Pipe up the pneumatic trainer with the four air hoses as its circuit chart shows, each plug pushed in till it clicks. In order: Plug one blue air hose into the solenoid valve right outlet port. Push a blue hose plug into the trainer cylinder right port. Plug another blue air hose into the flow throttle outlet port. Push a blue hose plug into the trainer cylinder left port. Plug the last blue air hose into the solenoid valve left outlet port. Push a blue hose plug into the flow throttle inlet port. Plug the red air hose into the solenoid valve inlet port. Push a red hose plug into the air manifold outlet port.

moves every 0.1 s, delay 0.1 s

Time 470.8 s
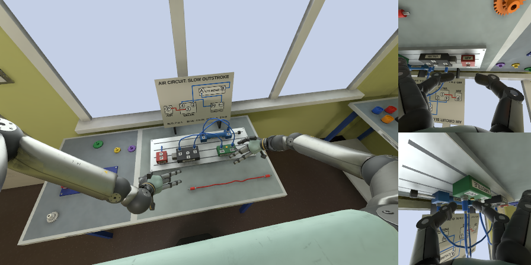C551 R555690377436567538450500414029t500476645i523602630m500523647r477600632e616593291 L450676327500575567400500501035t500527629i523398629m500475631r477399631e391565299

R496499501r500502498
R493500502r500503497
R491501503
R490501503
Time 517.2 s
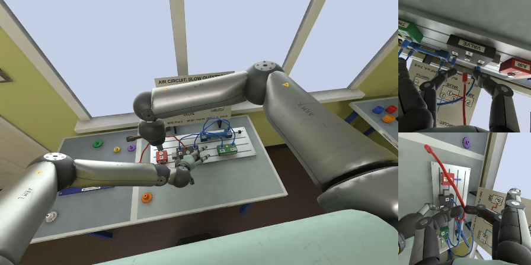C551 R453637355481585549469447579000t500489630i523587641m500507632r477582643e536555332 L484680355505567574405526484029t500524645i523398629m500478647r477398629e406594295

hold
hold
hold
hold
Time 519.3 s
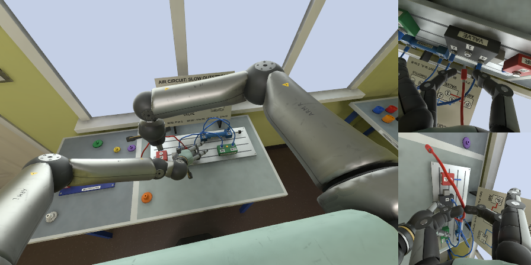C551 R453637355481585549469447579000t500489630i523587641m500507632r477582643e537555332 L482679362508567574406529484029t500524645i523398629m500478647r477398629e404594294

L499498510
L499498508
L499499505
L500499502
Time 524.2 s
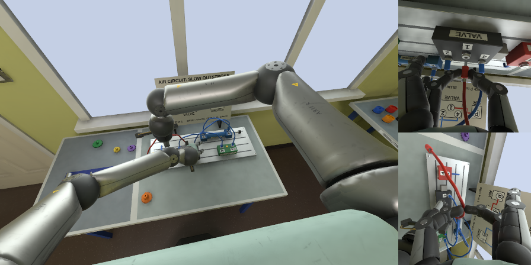C551 R459639360481585549469447579000t500489630i523587641m500507632r477582643e543556333 L483683369491576564401503483007t500514644i523421644m500489646r477422645e416609287

hold
hold
hold
hold
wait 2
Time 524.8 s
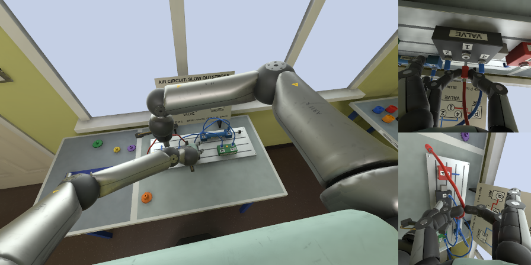C551 R459639360481585549469447579000t500489630i523587641m500507632r477582643e543556333 L483683369491576564401503483007t500514644i523421644m500489646r477422645e416609287

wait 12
R500500498 L501502499
R500502498 L501503499
R501503499 L501503499
R501502499 L500503500
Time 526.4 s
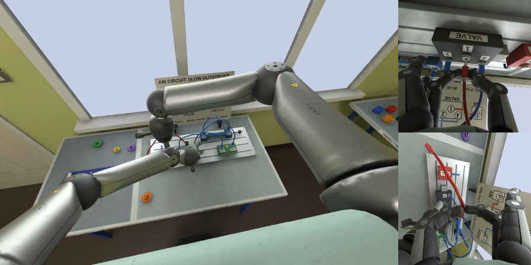C551 R459640360481585549469447579000t500489630i523587641m500507632r477582643e543557333 L484685369491576564401503483007t500514644i523421644m500489646r477422645e417609287

R501501499 L500503500
R501501499 L500502499
L501501498
R500500498 L500501498
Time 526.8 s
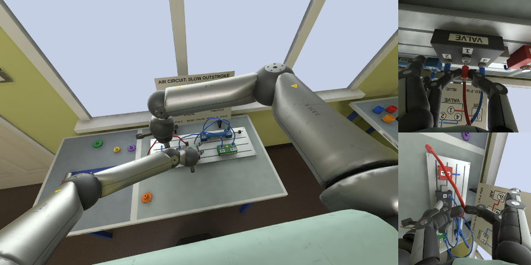C551 R459640360481585549469447579000t500489630i523587641m500507632r477582643e543557333 L484686369491576564401503483007t500514644i523421644m500489646r477422645e418609287

R500501498 L500502499
L501502499
R501501499 L501502499
L500503499
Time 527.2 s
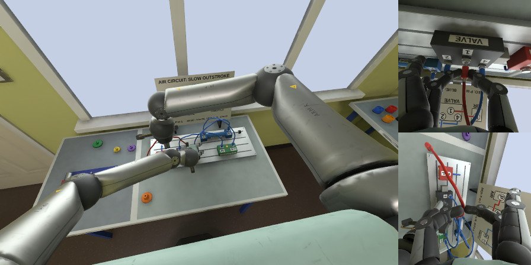C551 R459641360481585549469447579000t500489630i523587641m500507632r477582643e543558333 L484687369491576564401503483007t500514644i523421644m500489646r477422645e418609287

hold
hold
R500499499
hold
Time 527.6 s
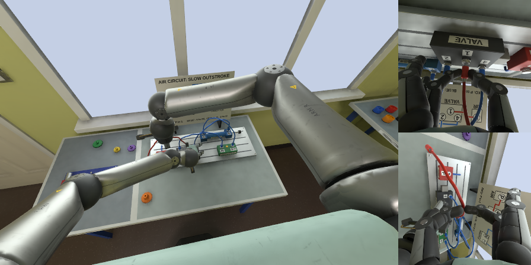C551 R459642360481585549469447579000t500489630i523587641m500507632r477582643e543558333 L484687369491576564401503483007t500514644i523421644m500489646r477422645e418609287

hold
hold
L500502499
L501504499
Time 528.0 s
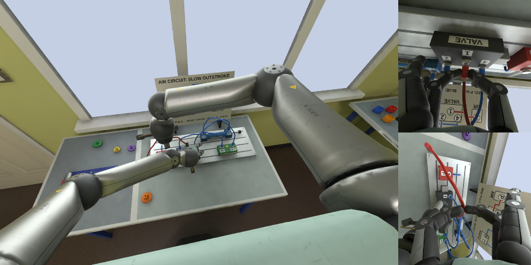C551 R459642360481585549469447579000t500489630i523587641m500507632r477582643e543558333 L484687369491576564401503483007t500514644i523421644m500489646r477422645e418610287

R501500499 L501506499
L501506498
R500500500 L501507498
R500500500 L501509498
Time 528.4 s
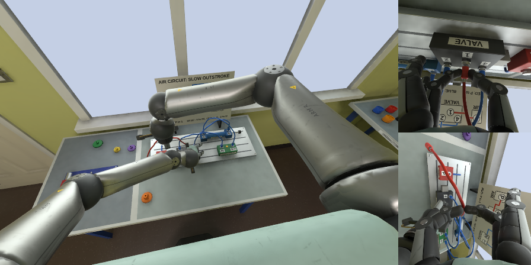C551 R459642360481585549469447579000t500489630i523587641m500507632r477582643e543558333 L484688370491576564401503483007t500514644i523421644m500490646r477422645e419610288

L500509498
R501500500 L500509498
R501500499 L501508498
R501500499 L501509498
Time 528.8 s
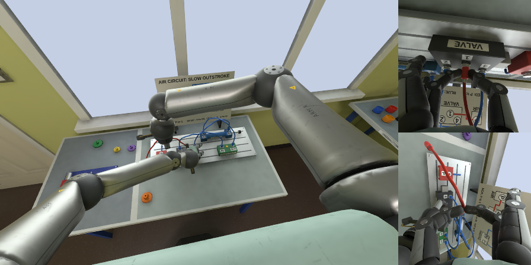C551 R459642360481585549469447579000t500489630i523587641m500507632r477582643e543559333 L484690370491576564402503483007t500514644i523421644m500490646r477422645e419610288

hold
R500500500 L501510498
hold
R501500500
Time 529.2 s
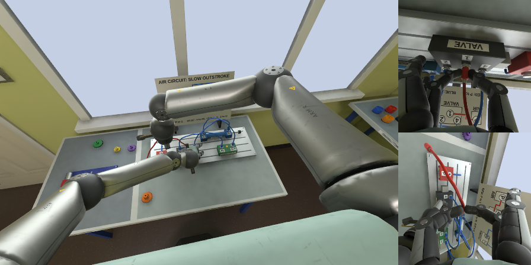C551 R459643360481585549469447579000t500489630i523587641m500507632r477582643e543559334 L484690370491576565402503483006t500514644i523421644m500490645r477422645e419610288

hold
hold
hold
hold
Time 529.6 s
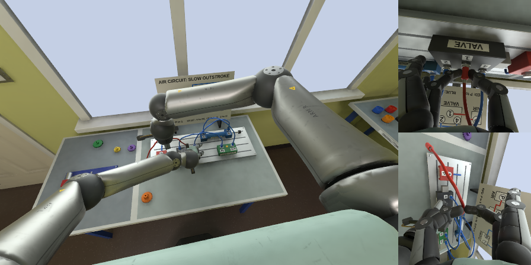C551 R459643360481585549469447579000t500489630i523587641m500507632r477582643e543559334 L484690370491576565402503483006t500514644i523421644m500490645r477422645e419610288

hold
R501499501
hold
hold
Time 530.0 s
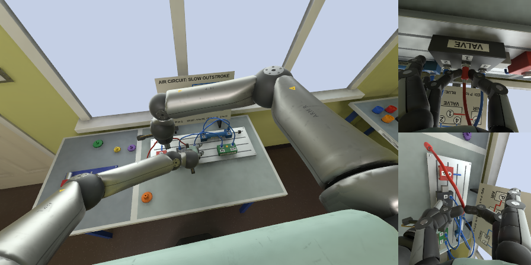C551 R459643361481585549469447579000t500489630i523587641m500507632r477582643e543559334 L484690370491576565402503483006t500514644i523421644m500490645r477422645e419610288

hold
hold
hold
hold
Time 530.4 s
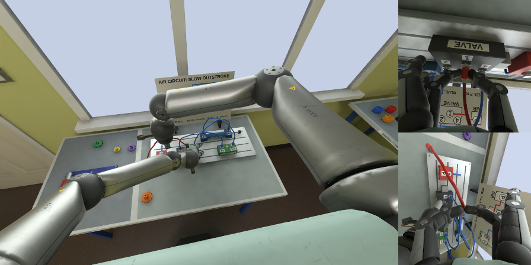C551 R459643361481585549469447579000t500489630i523587641m500507632r477582643e543559334 L484690370491576565402503483006t500514644i523421644m500490645r477422645e419610288

hold
hold
hold
hold
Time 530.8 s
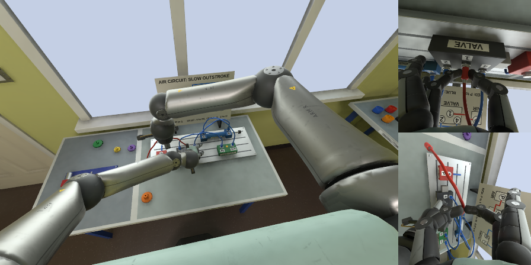C551 R459643361481585549469447579000t500489630i523587641m500507632r477582643e543559334 L484690370491576565402503483006t500514644i523421644m500490645r477422645e419610288

hold
hold
L500506498
L500504498
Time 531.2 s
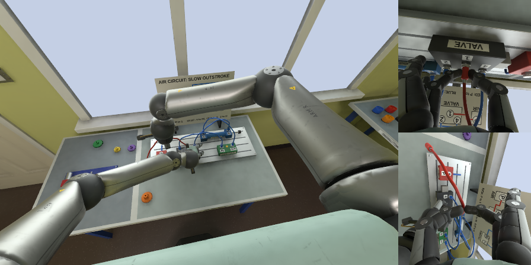C551 R459643361481585549469447579000t500489630i523587641m500507632r477582643e543559334 L484690370491576565401503483007t500514644i523421644m500490645r477422645e419610288

L501501498
R501499499 L501498498
L500497499
L500496499
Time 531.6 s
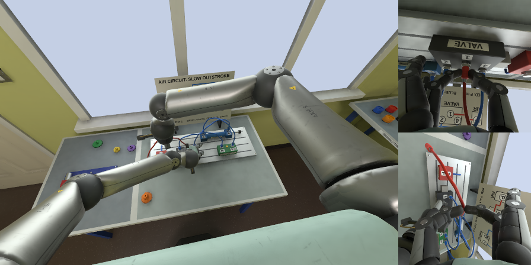C551 R460643360481585549469447579000t500489630i523587641m500507632r477582643e543559333 L484689369491577564401503483007t500514644i523421644m500490645r477422645e419610287

hold
hold
hold
hold
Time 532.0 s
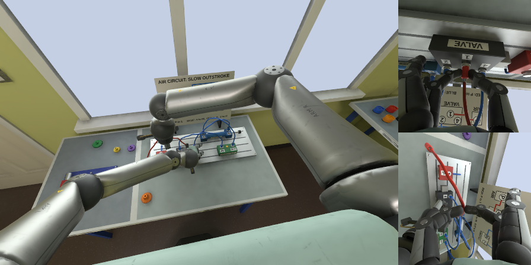C551 R460643360481585549469447579000t500489630i523587641m500507632r477582643e543559332 L484689369491577564401503483007t500514644i523421644m500490646r477422645e418610287

hold
L501498499t500479489i500501501m500532481
L501499499t500492497i500501500m500512495
L500500498t500501500i500500499m500500501
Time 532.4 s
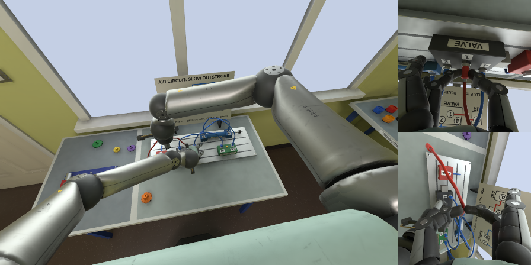C551 R460643360481585549469447579000t500489630i523587641m500507632r477582643e543559333 L484689369491576564401503483008t500515644i523422645m500490646r477422645e419610287

Li500499500m500499500
L500500499i500499500
Lt500500499m500500499
Lt500502499m500498499
